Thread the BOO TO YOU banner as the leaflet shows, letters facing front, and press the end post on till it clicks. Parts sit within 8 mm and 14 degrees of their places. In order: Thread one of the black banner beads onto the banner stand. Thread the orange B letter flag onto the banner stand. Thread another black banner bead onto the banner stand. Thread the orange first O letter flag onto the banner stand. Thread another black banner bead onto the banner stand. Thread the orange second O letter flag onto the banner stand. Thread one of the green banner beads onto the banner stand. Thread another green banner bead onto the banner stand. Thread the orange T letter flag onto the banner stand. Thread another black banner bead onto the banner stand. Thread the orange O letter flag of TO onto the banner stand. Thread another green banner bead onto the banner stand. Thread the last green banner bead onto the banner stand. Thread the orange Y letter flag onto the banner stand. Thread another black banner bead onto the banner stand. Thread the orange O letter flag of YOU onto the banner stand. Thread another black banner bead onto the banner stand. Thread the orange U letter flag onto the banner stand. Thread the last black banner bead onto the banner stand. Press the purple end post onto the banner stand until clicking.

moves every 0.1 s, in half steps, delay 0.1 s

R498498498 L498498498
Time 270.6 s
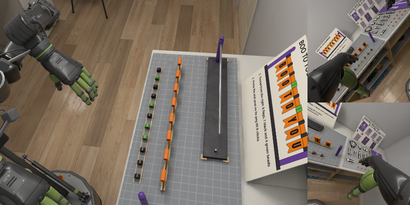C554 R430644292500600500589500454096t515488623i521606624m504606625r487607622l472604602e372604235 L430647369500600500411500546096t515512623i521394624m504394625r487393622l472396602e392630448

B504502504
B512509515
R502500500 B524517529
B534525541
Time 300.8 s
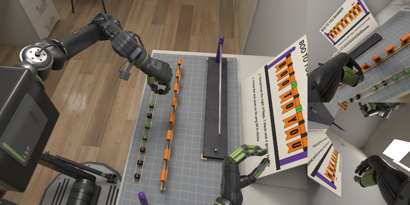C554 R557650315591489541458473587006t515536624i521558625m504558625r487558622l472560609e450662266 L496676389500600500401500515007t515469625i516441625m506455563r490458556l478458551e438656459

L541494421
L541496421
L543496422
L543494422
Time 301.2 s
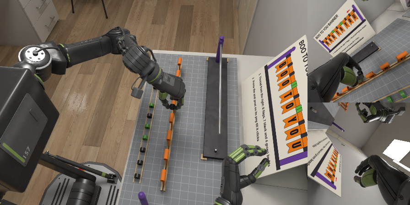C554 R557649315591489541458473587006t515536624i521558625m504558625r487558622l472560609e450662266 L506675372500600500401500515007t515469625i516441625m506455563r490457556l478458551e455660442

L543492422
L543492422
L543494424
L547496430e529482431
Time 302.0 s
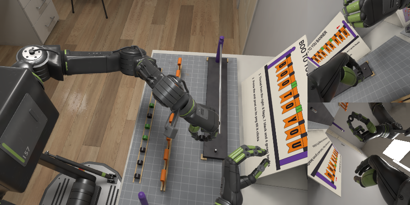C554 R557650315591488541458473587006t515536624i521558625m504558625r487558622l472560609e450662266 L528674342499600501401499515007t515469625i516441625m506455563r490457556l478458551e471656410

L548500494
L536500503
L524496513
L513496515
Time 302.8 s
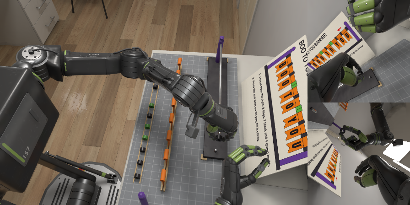C554 R557649315591488541458473587006t515536624i521558625m504558625r487558622l472560609e450662266 L539675343500600500401500515007t515469625i516441625m506455563r490457556l478458551e472653405

Lt502490497
hold
hold
L498498502
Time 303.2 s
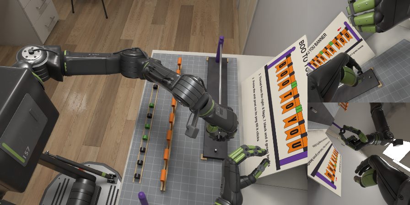C554 R557649315591488541458473587006t515536624i521558625m504558625r487558622l472560609e450662266 L539675343500600500401500515006t516469624i516440626m506455563r490457556l478458551e472653405

hold
hold
L498498502
L500500504
L500500506
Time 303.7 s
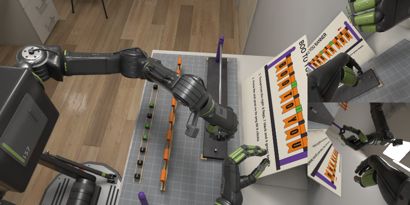C554 R557649315591488541458473587006t515536624i521558625m504558625r487558622l472560609e450662266 L539675343500600500401500515006t516469624i516440626m506455563r490457556l478458551e472653405

L500498506
L498498504
hold
hold
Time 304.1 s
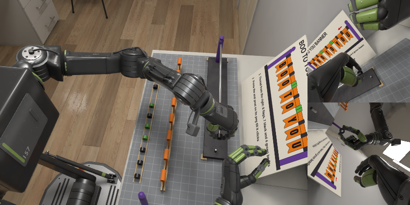C554 R557649315591488541458473587006t515536624i521558625m504558625r487558622l472560609e450662266 L540675344500600500401500515006t516469624i516440626m506455563r490457556l478458551e472654406

hold
L498496500
L500496502
L500496504
L498496506
L498496506
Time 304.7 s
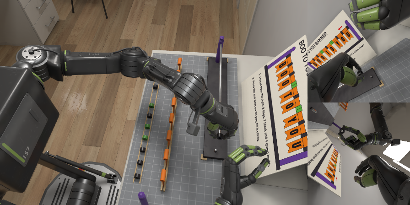C554 R557649315591488541458473587006t515536624i521558625m504558625r487558622l472560609e450662266 L540675345500600500401500515006t516469624i516440626m506455563r490457556l478458551e472654406

L498498508
L498498508
L498498508
L500498510
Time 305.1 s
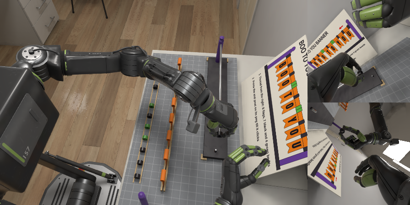C554 R557649315591488541458473587006t515536624i521558625m504558625r487558622l472560609e450662266 L540675346500600500401500515006t516469624i516440626m506455563r490457556l478458551e471654407

L499498514
L499498518
L499498520
L499498518
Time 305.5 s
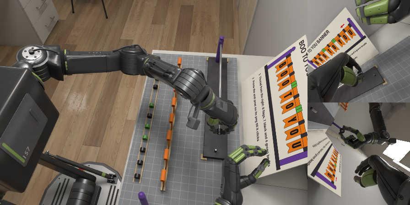C554 R557649315591488541458473587006t515536624i521558625m504558625r487558622l472560609e450662266 L541675349500600500401500515006t516469624i516440626m506455563r490457556l478458551e471654409

L500498512
L500498508
L500498508
hold
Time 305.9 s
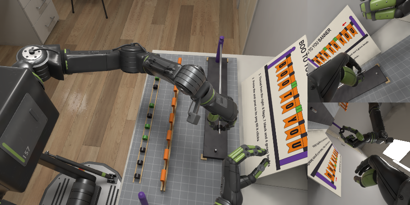C554 R557649315591488541458473587006t515536624i521558625m504558625r487558622l472560609e450662266 L541675352500600500401500515006t516469624i516440626m506455563r490457556l478458551e471654411

Lt500491498
hold
hold
Lt500495499i500505499
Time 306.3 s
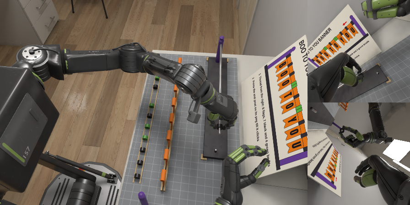C554 R557649315591488541458473587006t515536625i521558625m504558625r487558622l472560609e450662266 L541675353500600500401500515007t516469625i516440625m506455563r490457556l478458551e470654412

Lt501500500i500499500
Lt501502500i500498500
Lt501504500i500496500
Lt500507500i500492500m500500502r500501502l500501501
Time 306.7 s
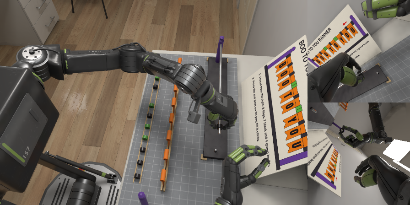C554 R557649315591488541458473587006t515536625i521558625m504558625r487558622l472560609e450662266 L541675353500600500401500515009t516470625i516439626m506455563r490457556l478458551e470654412

Lt499505500i499493500m500502506r500502506l501502505
Lt499502500m500501504r500501504l500501504
Lm500501507r500501503l501502504
L498494500m500502504r500501505l500501504
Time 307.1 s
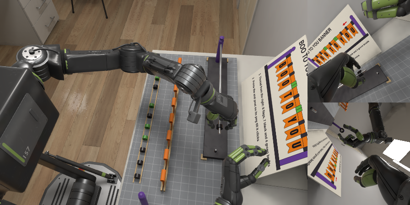C554 R557649315591488541458473587006t515536624i521558625m504558625r487558622l472560609e450662266 L541675353500600500401500515018t516476625i515431626m506456567r490459560l478460554e470654412

L498490500m500501504l500500504
L496482500m500500502r500499503
L496474498r500500502
L492466500m500499502
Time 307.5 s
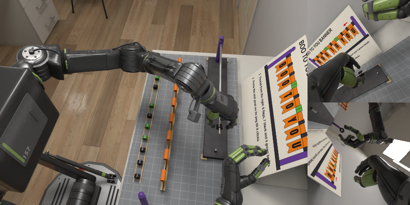C554 R557649315591488541458473587006t515536624i521558625m504558625r487558622l472560609e450662266 L541673353500600500401500515017t515476625i515430626m507458572r490460565l478461559e471654412

L486460501
L468468501e500486512
L446488500
L430506501
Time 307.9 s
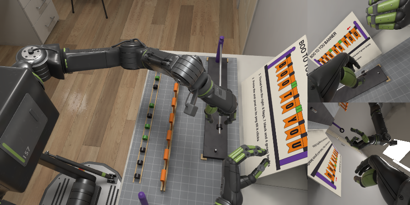C554 R557650315591488541458473587006t515536624i521558625m504558625r487558622l472560609e450662266 L538666353500600500401500515017t515476625i515431626m507457574r490460566l478460559e471650413

L420512499
L412516499
L410516501
L412520503
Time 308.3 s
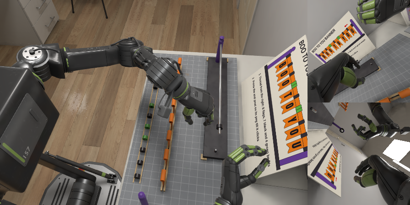C554 R557649315591488541458473587006t515536624i521558625m504558625r487558622l472560609e450662266 L521669353501600500401501515017t515476625i515431626m507457574r490460566l478460559e468655420

L418524503e485518523
L430530501
L450540500
L470548499
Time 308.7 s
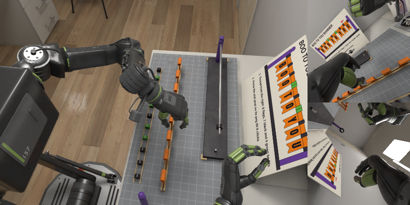C554 R557649315591488541458473587006t515536624i521558625m504558625r487558622l472560609e450661266 L504674354501600500401501515017t515476625i515431626m507457574r490460566l478460559e465660426

L486546499
L494538500
L498528500
L498520500
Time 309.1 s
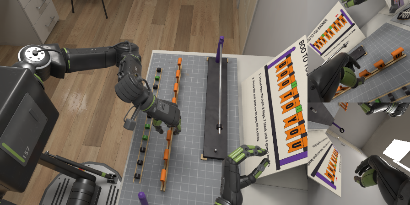C554 R557650315591489541458473587006t515536624i521558625m504558625r487558622l472560609e450662266 L500684354500600500401500515017t515476625i515431626m507457574r490460566l478460559e462666428

L498512498
L498504498
hold
hold
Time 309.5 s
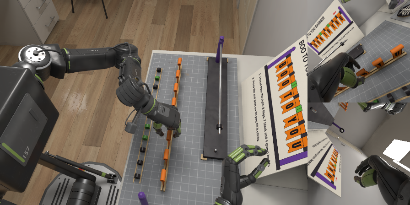C554 R557649315591488541458473587006t515536624i521558625m504558625r487558622l472560609e450662266 L500688354500600500401500515017t515476625i515431626m507457574r490460566l478460559e461667428

Lt500494500i500506500
hold
Lt499494500i500507500
Lt500495500i501507500
Lt500495500i501507500
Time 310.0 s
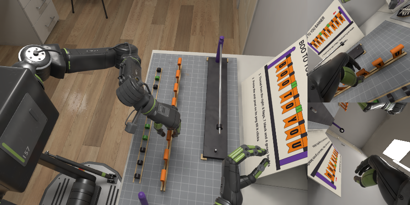C554 R557649315591488541458473587006t515536625i521558625m504558625r487558622l472560609e450662266 L500688354500600500401500515009t515470625i515436626m507457574r490460566l478460559e461667428

Lt500494500i501507500
Lt500498499i500503499
Lt501494497i501507497m500500499r500500499
Lt501490496i502510496m500500497r500500497l501500497
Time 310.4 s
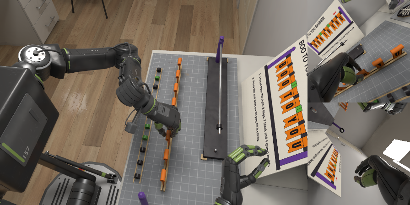C554 R557649315591488541458473587006t515536624i521558625m504558625r487558622l472560609e450662266 L500688354500600500401500515003t515467625i516442627m507457574r490460566l478460559e461667428

L496496500
L496490500m500500497r500500497
L498480500t500494499i500506498m500500497r500500497l500500498
L498472498m500500497l500500498
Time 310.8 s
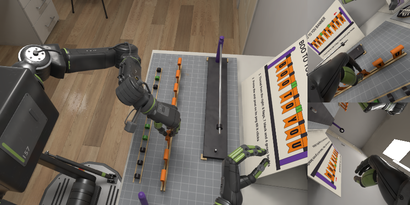C554 R557649315591488541458473587006t515536624i521558625m504558625r487558622l472560609e450662266 L500687354500600500401500515000t516462623i517447624m507456571r491460563l479460556e461667428

L500462498i500502499m500500497r500500497l500500498
L506456496t501497499i501504499m500500497l500499498
L526462491t500499502i500499502m500500506r499500506l500501505
L547472486l500501506
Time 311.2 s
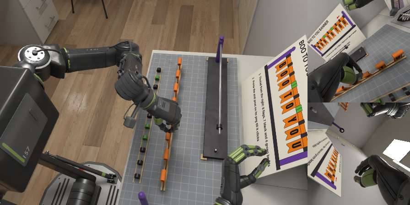C554 R557649315591488541458473587006t515536624i521558625m504558625r487558622l472560609e450662266 L501679354500600500401500515000t515460623i517449624m507456567r491460560l479460554e463663426

L563484476t500498501i500501501
L575490467t500497499i500504499r500499501e522480459
L576494461t500492497i501509497m500500499r500499498l500500499
L572496461t501490496i502510496m500500497r500500497l501500497
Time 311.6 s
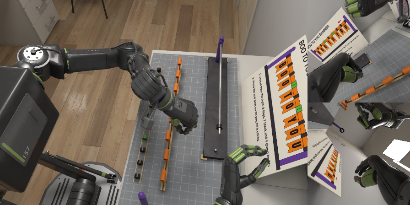C554 R557650315591489541458473587006t515536624i521558625m504558625r487558622l472560609e450662266 L514676349499600500401499515000t515460625i517448626m507456574r490460566l479461560e467659419

L565498466t501490497r500500497
L561496476m500500497r500500497l501499497
L555498486i501509497m500500497r500500497
L546498494m500500497r500500497l500500498
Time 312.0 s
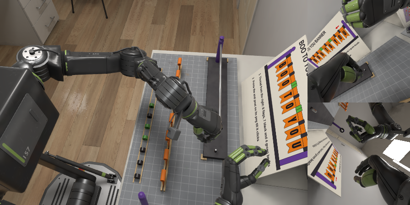C554 R557649315591488541458473587006t515536624i521558625m504558625r487558622l472560609e450662266 L530675342499600500401499515000t515458624i518449625m507456571r490460562l479461556e471656408

L536498501m500500497r500500497l500500498
L524496505m500500497l500500498
L512496506m500500497r500499497l500499498
L504496506m500500497l500499498
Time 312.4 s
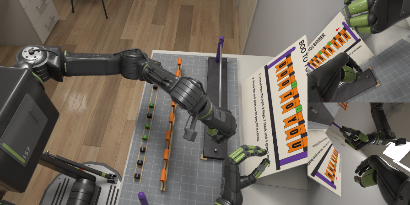C554 R557649315591488541458473587006t515536624i521558625m504558625r487558622l472560609e450662266 L538675341500600500401500515000t515458624i517449626m507456567r490460559l479460554e472654404

hold
L498498502m500499498r500499499l500499499
Ll500499499
Lr500499499
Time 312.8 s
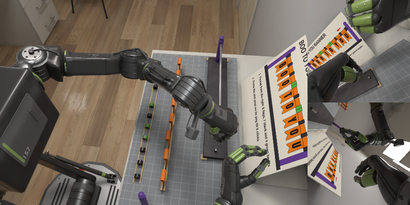C554 R557649315591488541458473587006t515536624i521558625m504558625r487558622l472560609e450662266 L539675342500600500401500515000t515458624i517449626m507456563r490459557l478459551e472653404

hold
L494498500t501497498i500503498m500500502r500500501l500501501
L490498502t500508500i498492500m500502507r500501504l500501503
L482496503t500515500i498484500m500501507r500502508l501503506
L472496503r500501505l501502507
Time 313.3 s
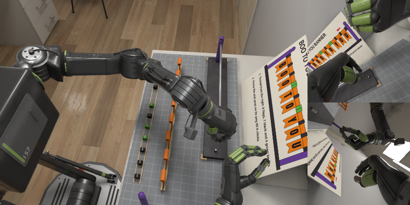C554 R557649315591488541458473587006t515536624i521558625m504558625r487558622l472560609e450662266 L538675342500600500401500515000t515462624i516445625m507457568r490459559l478460553e472654405

L462496505t500509500m500500502
L452496506m500500502r500500502e495506524
L442496510m499500502
L433494516m499500502r500500502
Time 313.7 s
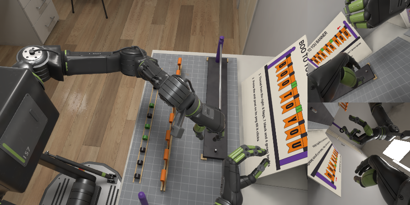C554 R557650315591488541458473587006t515536624i521558625m504558625r487558622l472560609e450662266 L529675343501600500401501515014t515474624i515433626m507457571r490460564l479461559e471656409

L425496521m500500502r500500502
L421498527m500500502
L419500531
L423506533
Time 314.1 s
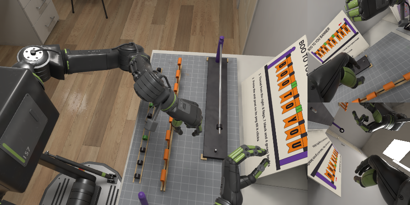C554 R557649315591488541458473587006t515536624i521558625m504558625r487558622l472560609e450662266 L513674349501600500401501515015t515474624i515432626m506457574r490460566l479461559e468659418

L437520526e481514537
L451536516
L472544509
L488542504
